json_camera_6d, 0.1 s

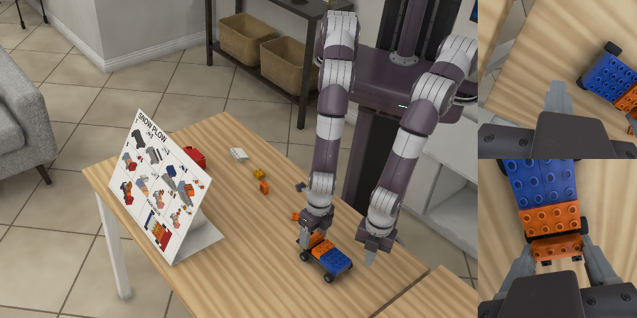R 217 232 1458, -2 77 63, -78 39 -49, 63. L 357 274 1357, -2 78 63, -87 -32 37, 0. Base. Camera 1159, 1 -77 -63
{"right": {"position": [0.217, 0.232, 1.458], "rotation": [0.626, 0.503, -0.596, -0.780, 0.386, -0.493], "gripper": 0.063}, "left": {"position": [0.357, 0.274, 1.357], "rotation": [-0.488, 0.544, -0.683, -0.872, -0.321, 0.369], "gripper": 0.000}, "base": [0.000, 0.000, 0.000]}

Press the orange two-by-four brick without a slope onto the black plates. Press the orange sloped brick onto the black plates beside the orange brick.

{"right": {"position": [0.218, 0.232, 1.459], "rotation": [0.626, 0.503, -0.596, -0.780, 0.388, -0.492], "gripper": 0.051}, "left": {"position": [0.357, 0.274, 1.357], "rotation": [-0.488, 0.544, -0.683, -0.872, -0.320, 0.369], "gripper": 0.000}, "base": [0.000, 0.000, 0.000]}
